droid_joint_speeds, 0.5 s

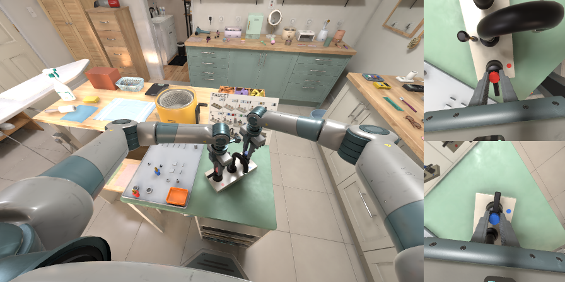R joints 75 20 -96 78 -102 76 108, 662 -87 109, 0 0 -100, -73 -68 0, 25. L joints 65 23 -88 103 -115 88 33, 532 53 110, 0 1 -100, -73 -68 -1, 25. Torso joints 854. Base. Head 10 48. Camera 136 14 777, 65 12 -75, 17 -98 0

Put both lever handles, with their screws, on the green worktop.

[0.06, 0.04, 0.03, 0.01, 0.05, 0.06, -0.05, 0.88, 0.04, 0.03, 0.03, 0.19, 0.05, 0.10, 0.14, 1.00, 0.000, 0.000, 0.000, 0.000, 0.00, 0.00]
